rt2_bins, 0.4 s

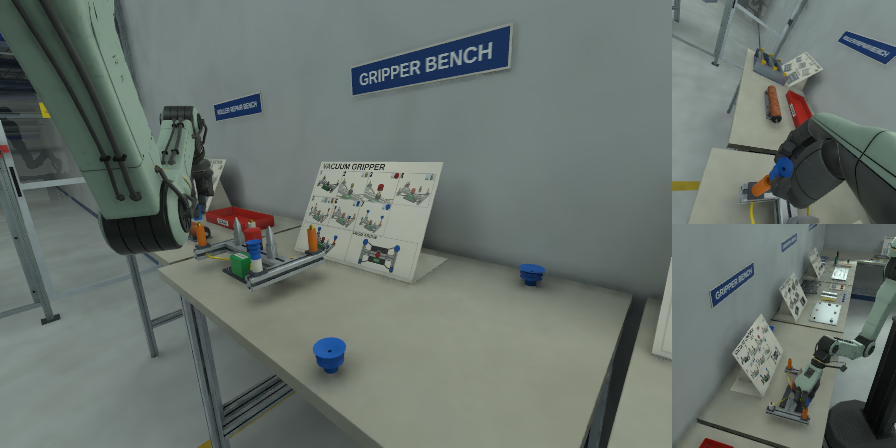R 597 327 1022, 4 5 -100, 85 53 6, 18, tips 20 37 148, 31 75 150, 8 74 149, -13 51 67. Base. Camera -126 -319 1193, 92 31 -26, 30 -95 -7

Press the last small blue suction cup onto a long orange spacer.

0 127 128 118 131 128 128 247 128 128 128 128 128 128 128 129 129 128 128 128 128 128 128
